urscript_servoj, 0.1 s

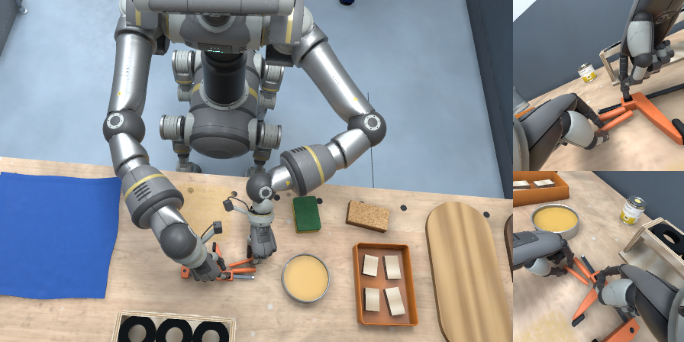R joints 114 3 -77 42 -91 78 -162, 773 50 47, -48 9 -87, 81 44 -40, 0, tips 27 65 79, 25 89 103, 4 34 53, -8 31 50, -19 32 46. L joints 109 43 -90 104 33 -70 97, 760 138 16, 26 -18 -95, -92 -35 -18, 0, tips 13 -31 104, 13 -49 105, 5 -37 55, -8 -35 48, -18 -34 44. Torso joints 144. Camera 989 97 1077, -41 4 -91, -6 100 7
servoj([1.9887, 0.0589, -1.3389, 0.7411, -1.5834, 1.3686, -2.8251]) # right
rq_move(255) # right
set_thumb([0.027, 0.065, 0.079]) # right
set_index([0.025, 0.089, 0.103]) # right
set_middle([0.004, 0.034, 0.053]) # right
set_ring([-0.008, 0.031, 0.050]) # right
set_little([-0.019, 0.032, 0.046]) # right
servoj([1.9031, 0.7547, -1.5673, 1.8216, 0.5825, -1.2151, 1.7012]) # left
rq_move(255) # left
set_thumb([0.013, -0.031, 0.104]) # left
set_index([0.013, -0.049, 0.105]) # left
set_middle([0.005, -0.037, 0.055]) # left
set_ring([-0.008, -0.035, 0.048]) # left
set_little([-0.018, -0.034, 0.044]) # left
set_torso([0.144])

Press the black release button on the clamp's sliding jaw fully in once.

servoj([2.0052, 0.0443, -1.3417, 0.7176, -1.5781, 1.4024, -2.8275]) # right
set_index([0.021, 0.094, 0.101]) # right
servoj([1.9086, 0.7567, -1.5645, 1.8266, 0.5851, -1.2193, 1.7000]) # left
rq_move(254) # left
set_thumb([0.014, -0.039, 0.102]) # left
set_index([0.014, -0.041, 0.103]) # left
set_torso([0.143])
